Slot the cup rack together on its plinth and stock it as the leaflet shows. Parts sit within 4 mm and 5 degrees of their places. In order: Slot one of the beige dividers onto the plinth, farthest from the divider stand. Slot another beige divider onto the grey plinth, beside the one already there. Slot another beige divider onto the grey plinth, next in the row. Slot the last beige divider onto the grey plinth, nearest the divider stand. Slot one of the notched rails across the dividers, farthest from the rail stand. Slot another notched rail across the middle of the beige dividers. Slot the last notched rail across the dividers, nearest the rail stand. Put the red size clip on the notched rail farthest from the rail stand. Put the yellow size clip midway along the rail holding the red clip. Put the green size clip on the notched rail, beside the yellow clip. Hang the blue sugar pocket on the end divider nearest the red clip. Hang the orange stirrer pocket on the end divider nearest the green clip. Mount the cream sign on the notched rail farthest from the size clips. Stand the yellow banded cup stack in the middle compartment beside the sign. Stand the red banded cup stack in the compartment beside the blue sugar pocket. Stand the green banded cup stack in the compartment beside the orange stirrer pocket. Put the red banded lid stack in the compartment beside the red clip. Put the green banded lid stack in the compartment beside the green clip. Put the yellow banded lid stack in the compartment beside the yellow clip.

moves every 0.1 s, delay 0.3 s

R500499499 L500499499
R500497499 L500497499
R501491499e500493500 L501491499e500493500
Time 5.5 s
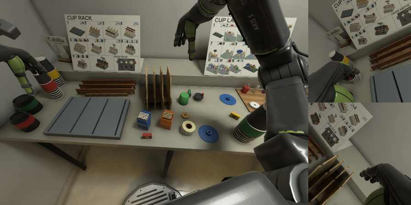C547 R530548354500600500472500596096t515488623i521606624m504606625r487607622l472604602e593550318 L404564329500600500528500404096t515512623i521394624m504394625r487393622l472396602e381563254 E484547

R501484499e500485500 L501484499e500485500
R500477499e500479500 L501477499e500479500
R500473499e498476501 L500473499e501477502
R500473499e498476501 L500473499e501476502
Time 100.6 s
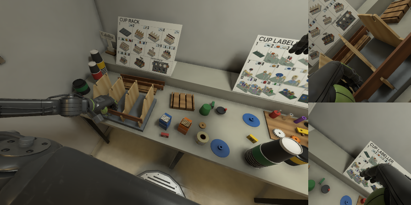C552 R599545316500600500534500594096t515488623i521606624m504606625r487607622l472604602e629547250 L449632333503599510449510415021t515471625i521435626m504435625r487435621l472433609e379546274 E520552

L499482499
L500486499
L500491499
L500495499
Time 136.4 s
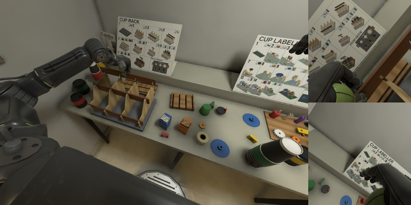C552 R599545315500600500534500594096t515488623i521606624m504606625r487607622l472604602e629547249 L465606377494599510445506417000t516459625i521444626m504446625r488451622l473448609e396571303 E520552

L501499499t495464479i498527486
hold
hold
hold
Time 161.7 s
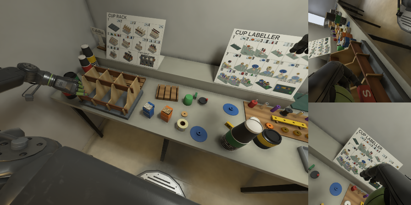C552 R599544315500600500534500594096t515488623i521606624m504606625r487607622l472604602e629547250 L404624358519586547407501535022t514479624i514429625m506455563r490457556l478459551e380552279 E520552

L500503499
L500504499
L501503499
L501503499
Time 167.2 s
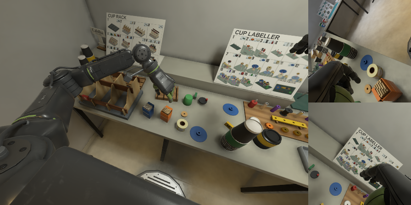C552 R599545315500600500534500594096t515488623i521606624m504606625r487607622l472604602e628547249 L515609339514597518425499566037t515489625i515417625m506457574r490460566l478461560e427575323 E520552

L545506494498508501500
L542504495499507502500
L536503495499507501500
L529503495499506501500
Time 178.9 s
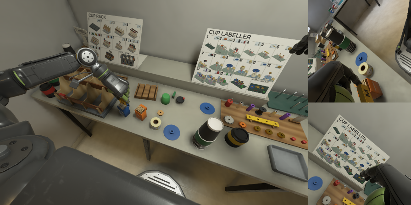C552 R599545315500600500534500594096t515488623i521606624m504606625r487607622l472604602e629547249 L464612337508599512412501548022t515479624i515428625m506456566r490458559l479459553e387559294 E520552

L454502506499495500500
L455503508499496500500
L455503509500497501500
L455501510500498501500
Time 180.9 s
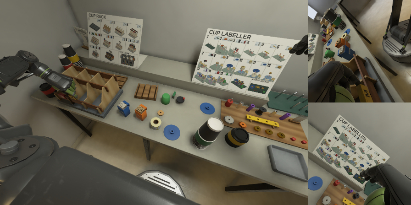C552 R599545315500600500534500594096t515488623i521606624m504606625r487607622l472604602e629547249 L391624353505599511406501534022t515479625i515429625m506455564r490457557l478458552e386560291 E520552

hold
hold
L502498498
hold
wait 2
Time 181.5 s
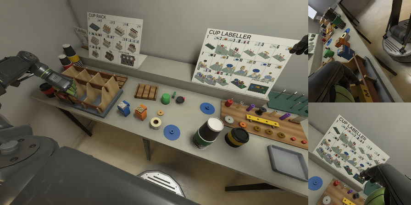C552 R599545315500600500534500594096t515488623i521606624m504606625r487607622l472604602e629547249 L391624353505599511406501534022t515479624i515428625m506456566r490458559l479460553e386561291 E520552

L501499499
L502500499499500501500
L502501500
L502501500498501501500
L501500499498501501500
L502501499498501502500
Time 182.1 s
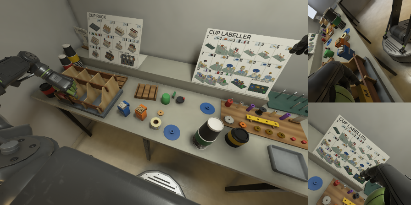C552 R599545315500600500534500594096t515488623i521606624m504606625r487607622l472604602e629547249 L392624353505599510406501534022t515479624i515428625m506456566r490458559l479460553e386560291 E520552

L501502499
L501503499
L500504499
L500504499
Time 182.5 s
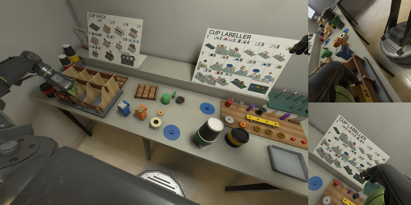C552 R599545315500600500534500594096t515488623i521606624m504606625r487607622l472604602e629547249 L392625353503600507406500535022t515479624i515428625m506456566r490458559l479460553e387562293 E520552

L500503499
L501503499
hold
hold
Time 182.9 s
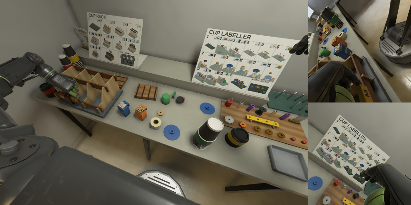C552 R599545315500600500534500594096t515488623i521606624m504606625r487607622l472604602e629547249 L392628354502600507406500535022t515479624i515428625m506456566r490458559l479460553e388562293 E520552

L500498498t499495499m500500501r500500501l500500501
hold
hold
Lt500498500i500502500
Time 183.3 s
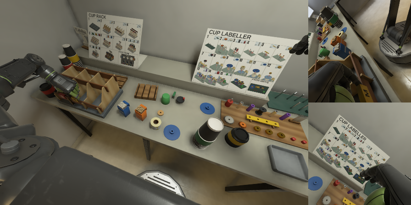C552 R599545315500600500534500594096t515488623i521606624m504606625r487607622l472604602e629547249 L392629354502600507406500535022t515479624i515428625m506456566r490458559l479460553e388563294 E520552

Lt501500500i500499500m500500499r500500499l500500499
Lt501503500i500497500
Lt501505500i500496500
Lt500506500i500494500m500500503r500500502l500500502
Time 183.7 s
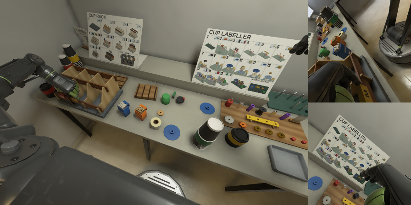C552 R599545315500600500534500594096t515488623i521606624m504606625r487607622l472604602e629547249 L392629353502600507406500535023t514479624i515428625m506456567r490458560l479460554e388563294 E520552

Lt500504500i500496500m500501505l500500503
Lm500500506l500500503
Lm500500505r500500502l500500503
hold
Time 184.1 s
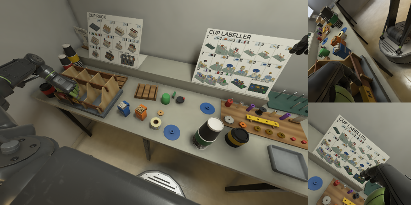C552 R599545315500600500534500594096t515488623i521606624m504606625r487607622l472604602e629547249 L392629353502600507406500535030t515485624i514423625m506456568r490458560l478460554e388563294 E520552

Lr500500502
Lr500500502l500500501
hold
Lt500502500i500497500r500500502
L501497499r500502502l501501501
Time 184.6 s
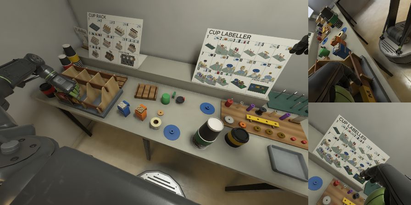C552 R599545315500600500534500594096t515488623i521606624m504606625r487607622l472604602e629547249 L392629353502600507406500535032t515486624i514422625m506456574r490458563l478460558e388563294 E520552

L501493499
L501487499r500501501l501501501
L501480499
L501473499
L502467498
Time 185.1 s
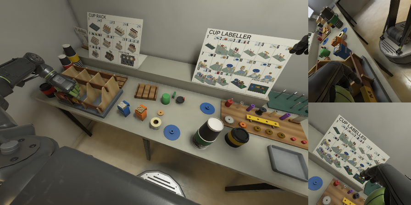C552 R599545315500600500534500594096t515488623i521606624m504606625r487607622l472604602e629547249 L392627354502600507407500536035t515487624i514419625m506456574r490460566l479461559e388562293 E520552

L507466497500498500500
L513467497501496500500
L524474498501494500500
L535483498501492500500
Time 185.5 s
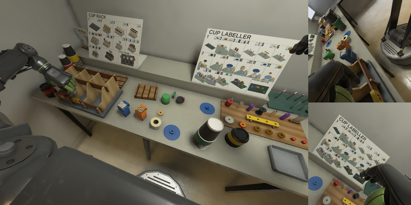C552 R599545315500600500534500594096t515488623i521606624m504606625r487607622l472604602e629547249 L393616353502600507406500535035t515487624i514419625m506456574r490460566l479461559e386559292 E520552

L543490497501490499500
L547493496501489499500
L548494496501489499500
L547494496502488499500
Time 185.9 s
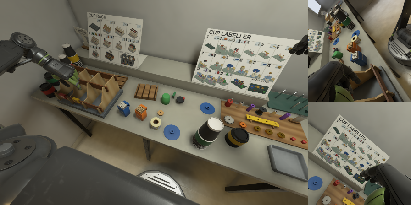C552 R599545315500600500534500594096t515488623i521606624m504606625r487607622l472604602e629547249 L404606353501600509403499526035t515487624i514419625m506456574r490460566l479461559e383555286 E520552

L547494496502488499500
L549495497502488499500
L549496498501488499500
L548496499501488499500
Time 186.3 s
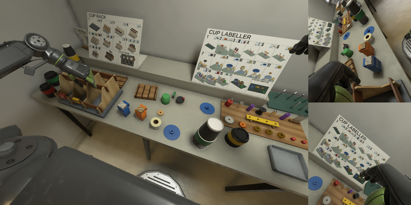C552 R599545315500600500534500594096t515488623i521606624m504606625r487607622l472604602e629547249 L424604352500599511400499509035t515487624i514419625m506456574r490460566l479461559e381553282 E520552

L546497501501487499500
L546498503502487499500
L546501505501487500500
L547503506501486500500e515511526
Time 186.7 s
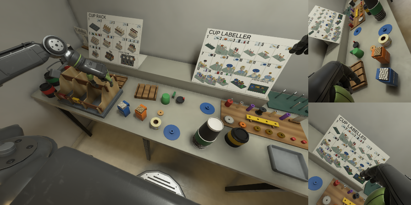C552 R599545315500600500534500594096t515488623i521606624m504606625r487607622l472604602e629547250 L445603352498599512400499491035t515487624i514419625m506456574r490460566l479461559e382554283 E520552

L547505508501485500500
L546505509501485499500
L545507510501485499500
L543509511501485500500
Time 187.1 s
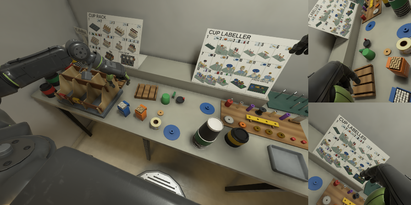C552 R599545315500600500534500594096t515488623i521606624m504606625r487607622l472604602e629547250 L462604355496599512404499474035t515487624i514419625m506456574r490460566l479461559e387559293 E520552

L544510512500484500500
L544511513500484500500e539514532
L545511514501484500500
L545511514501484500500
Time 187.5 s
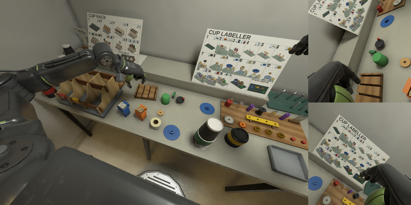C552 R599545315500600500534500594096t515488623i521606624m504606625r487607622l472604602e629547249 L483608360493599512413500451035t515487624i514419625m506456574r490460566l479461559e397565306 E520552

L545510514500484500500
L544511514500484500500
L544511513501485500500
L544512512501485500500
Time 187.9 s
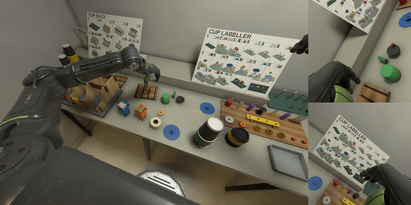C552 R599544315500600500534500594096t515488623i521606624m504606625r487607622l472604602e628547249 L503613367491599510427500432035t515487624i514419625m506456574r490460566l479461559e415571318 E520552

L542511513500485500500
L540511514500485500500
L533512512501487500500e546502502
L524514508501491500500
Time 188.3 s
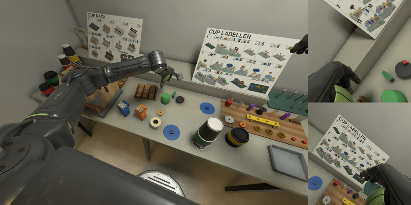C552 R599544315500600500534500594096t515488623i521606624m504606625r487607622l472604602e628547249 L522618373489599508444500417035t515487624i514419625m506456574r490460566l479461559e437576326 E520552

L515517505500494500500
L508520502500496500500
L503520501
L501521500
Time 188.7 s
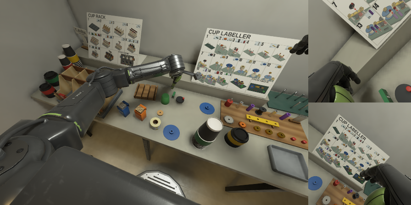C552 R599545315500600500534500594096t515488623i521606624m504606625r487607622l472604602e628547249 L534623377488599506457500410035t515487624i514419625m506456574r490460566l479461559e456577327 E520552

L499521500
L499520500
L499517499500499500500
L499511498
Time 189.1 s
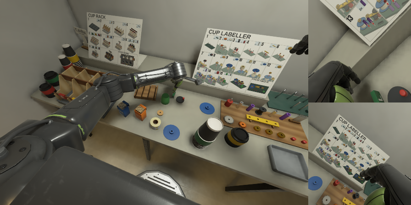C552 R599545315500600500534500594096t515488623i521606624m504606625r487607622l472604602e628547249 L537633378487599505461500408035t515487624i514419625m506456574r490460566l479461559e461582325 E520552

L499505499
hold
hold
hold
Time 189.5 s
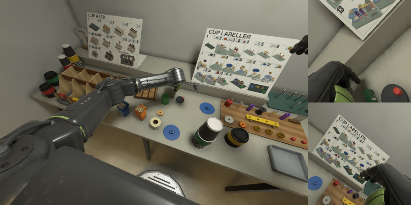C552 R599545315500600500534500594096t515488623i521606624m504606625r487607622l472604602e628547249 L537640378487599505461500408035t515487624i514419625m506456574r490460566l479461559e462585324 E520552

hold
L498499499
L497499500
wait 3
L499502499
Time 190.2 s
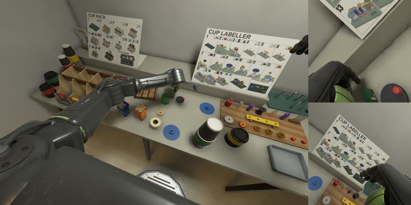C552 R599545315500600500534500594096t515488623i521606624m504606625r487607622l472604602e628547249 L537640378487599505461500408035t515487624i514419625m506456574r490460566l479461559e462585324 E520552

L499505499
L499510499
L498512500
L497511500
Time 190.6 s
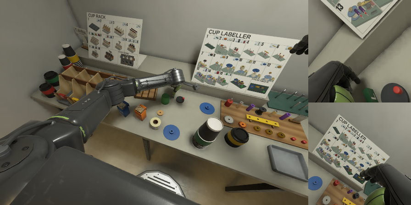C552 R599545315500600500534500594096t515488623i521606624m504606625r487607622l472604602e628547249 L536641378487599505461500408035t515487624i514419625m506456574r490460566l479461559e461585324 E520552

L498508499
hold
hold
hold
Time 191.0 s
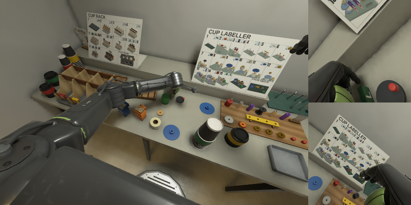C552 R599545315500600500534500594096t515488623i521606624m504606625r487607622l472604602e628547249 L536646378487599505461500408035t515487624i514419625m506456574r490460566l479461559e462588323 E520552

Lt500495500i500505500
hold
Li500505500
Lt500496500i500505500
Lt500496500
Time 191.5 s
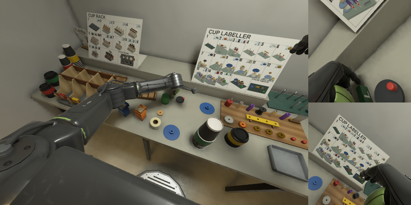C552 R599545315500600500534500594096t515488623i521606624m504606625r487607622l472604602e628547249 L536647378487599505461500408032t515485624i514421625m506456574r490460566l479461559e462588322 E520552

Lt500496500i500504500
Lt500496500i500504500
Lt500495500i500504500
Lt501497500i501503500
